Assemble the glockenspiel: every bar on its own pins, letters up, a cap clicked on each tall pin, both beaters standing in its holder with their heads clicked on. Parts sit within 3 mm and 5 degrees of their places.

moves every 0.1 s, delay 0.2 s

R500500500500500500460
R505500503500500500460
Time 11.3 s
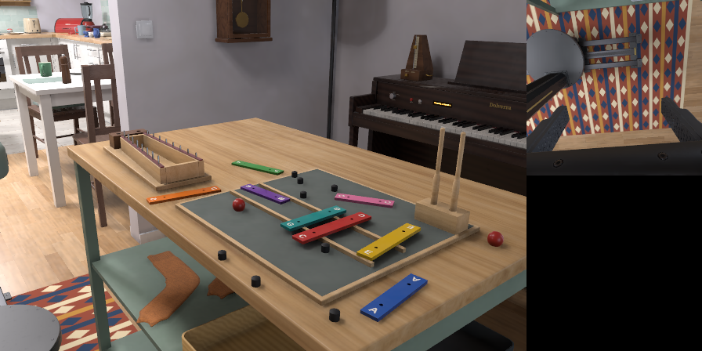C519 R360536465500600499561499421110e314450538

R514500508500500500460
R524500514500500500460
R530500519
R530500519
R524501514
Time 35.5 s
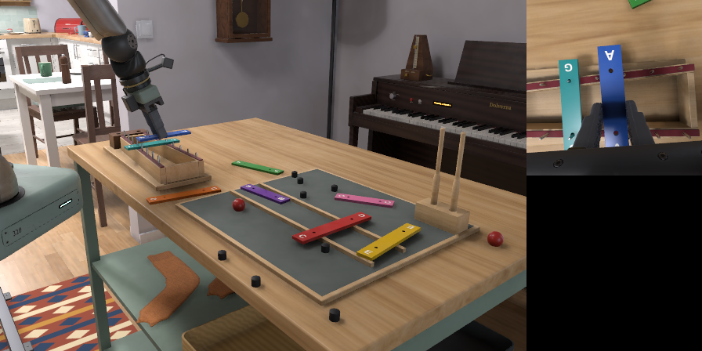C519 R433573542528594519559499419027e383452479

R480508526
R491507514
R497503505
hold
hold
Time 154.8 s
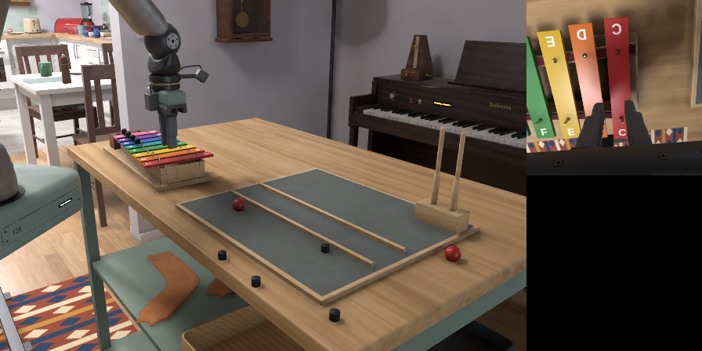C519 R451574510500600500559500419024e403454465

R541507454
R543506454
R543506455
R542506455
R542506455
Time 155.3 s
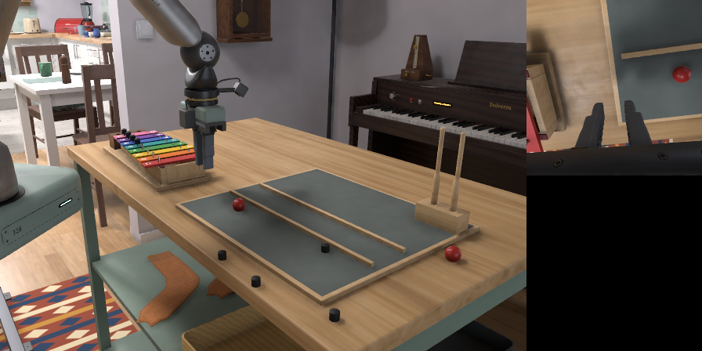C519 R475578485500600500559500419024e414460455

R541506454
R541506453
R542505453
R543505454
R544507452e524528476
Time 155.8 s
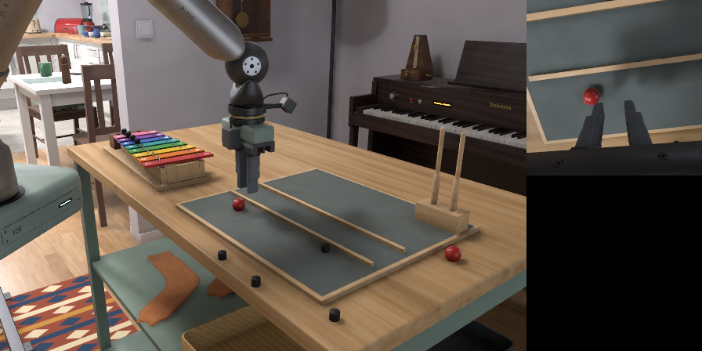C519 R499581459499600499559500419024e427470443

R543508452e524531476
R542506453e523533479
R538504458
R529504466
R519503478
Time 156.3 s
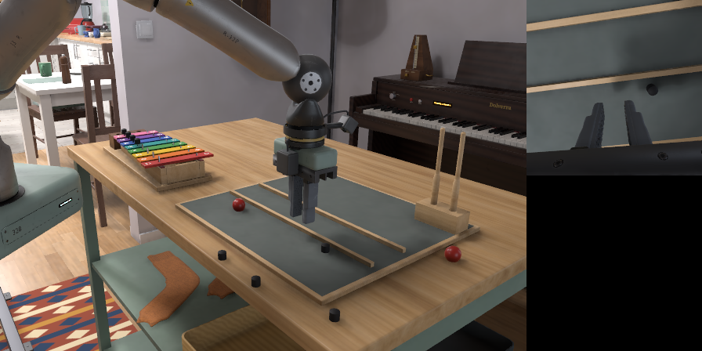C519 R522584433499600499559500419024e440488431

R508502491
hold
hold
R500499500
R501502500
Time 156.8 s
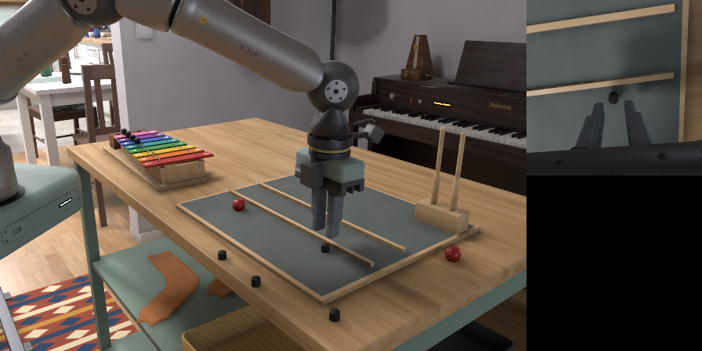C519 R527585427500600499559499419024e443493429

R502510501
R502517501500501500500
R501517501
R500514501
R500510501
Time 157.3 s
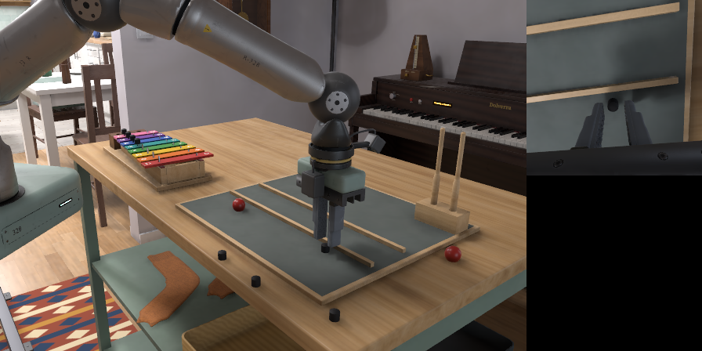C519 R528591428500600499558499418024e445495429

R500505500500500499476
hold
R500500500
hold
hold
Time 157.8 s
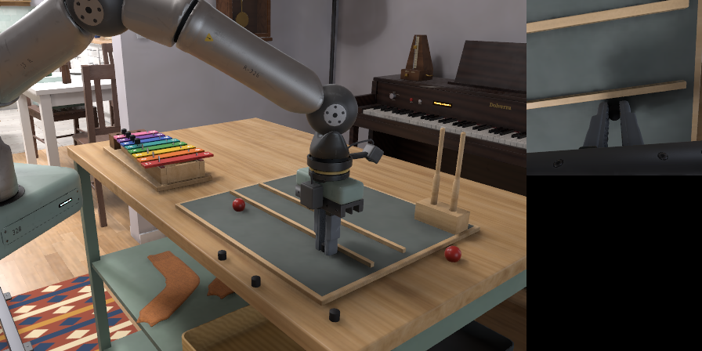C519 R528594428501600499558499418013e446496429

hold
R500493500
R498486502
R489482511
R479482521
R468482532
R461485540
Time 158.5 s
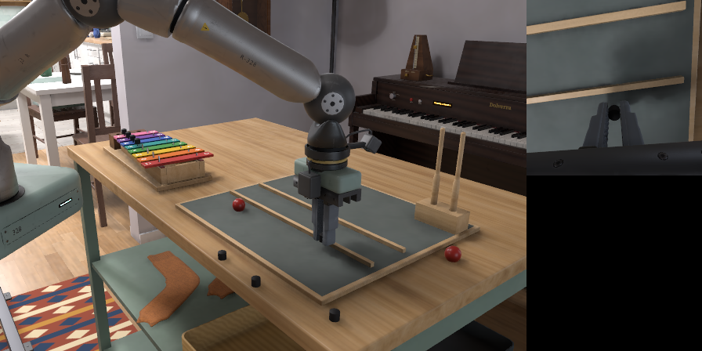C519 R524588431501600499558499418013e441488431

R458489543
R459492544500500501500
R460493545
R459493545
R459493544
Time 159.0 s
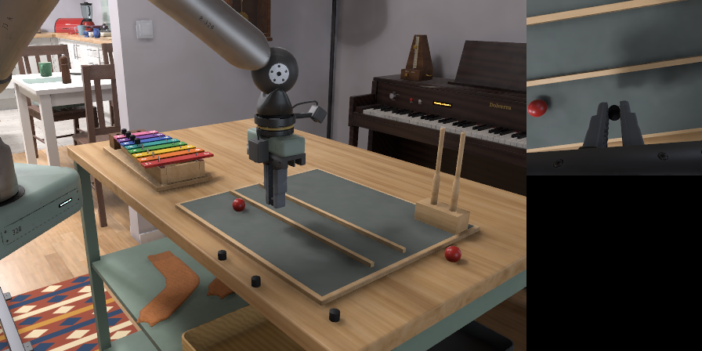C519 R503581454501600499558498418013e427470442

R460493543
R460494543
R460494544
R460495543
R459496542
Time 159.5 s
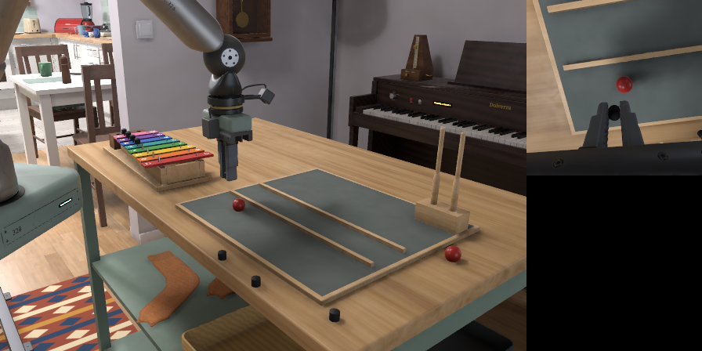C519 R479577478501600499558499418013e414459454

R459496543
R459496545
R459495546
R460495545
R460495545
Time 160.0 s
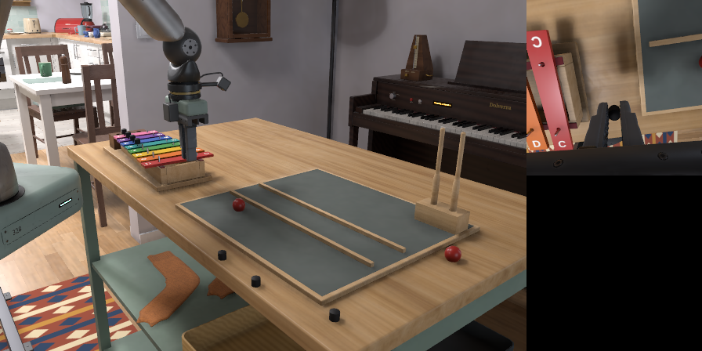C519 R456575502501600499558499418013e402454464

R459496545
R459497543
R462499539
R471504530
R481509519
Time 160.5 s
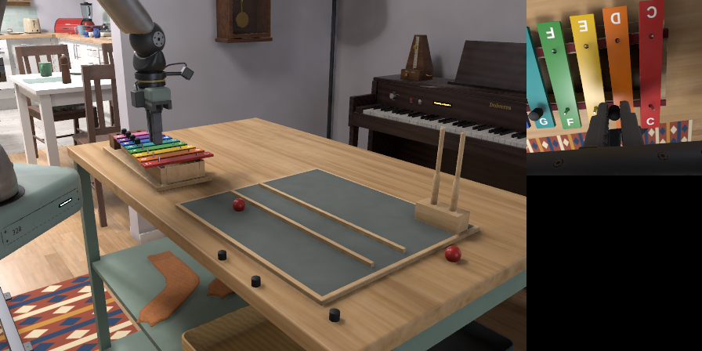C519 R433573526501600499558498418013e396453472

R491507509
R498502503
hold
hold
hold
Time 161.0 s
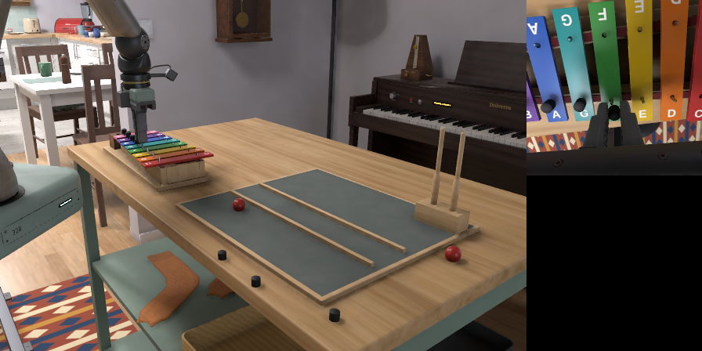C519 R426575534500600499558499418013e397454475

R501502501e506502499
R501505502
R500506502
R499505502
R500505501
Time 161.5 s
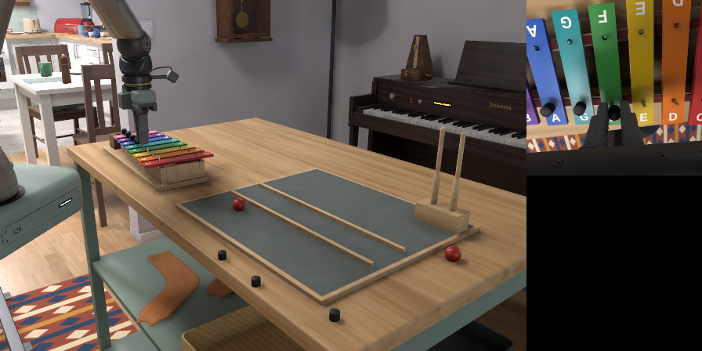C519 R426577534500600499558499418013e400455476

R500505500
R500505500
R500505501
R500505501
R500506501
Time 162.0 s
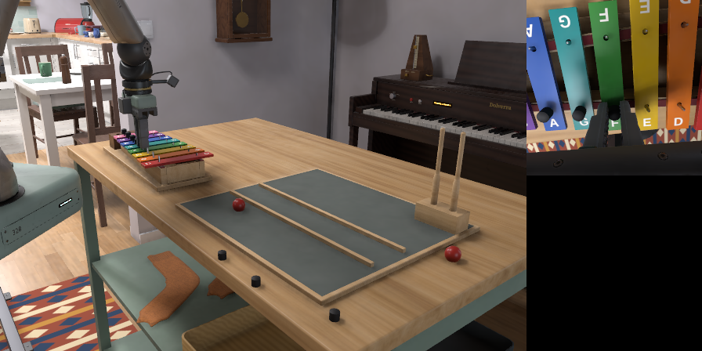C519 R426580535500600499558499418013e401456477

R500500500
hold
hold
hold
hold
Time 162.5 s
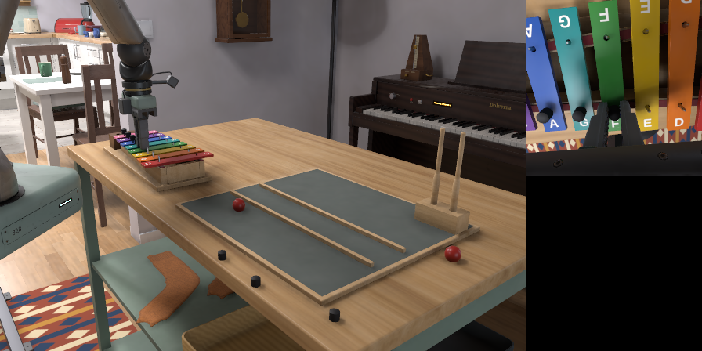C519 R426580535500600499558499418013e401456477

hold
R500500500500500500515
R501500500500500501509
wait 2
R499499500
R499492501
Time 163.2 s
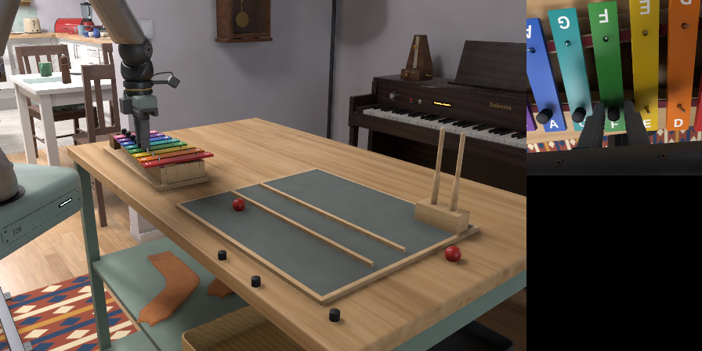C519 R426580535500600499558499418022e402456477

R500483500
R505477490
R512475477500500500505
R521482461
R527494449
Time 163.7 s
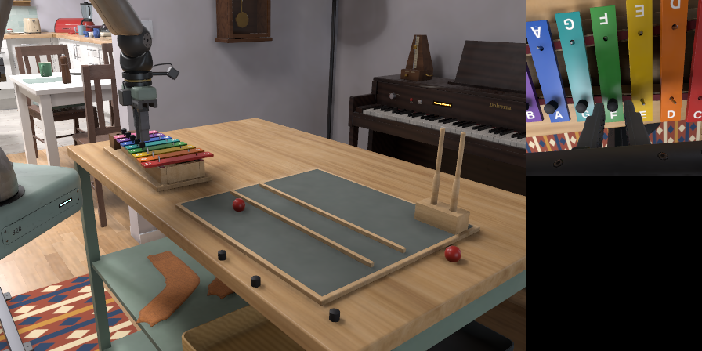C519 R428571532500600499558499419022e394452471

R530502445500500500497
R529506445
R530509445
R529511445
R530513445
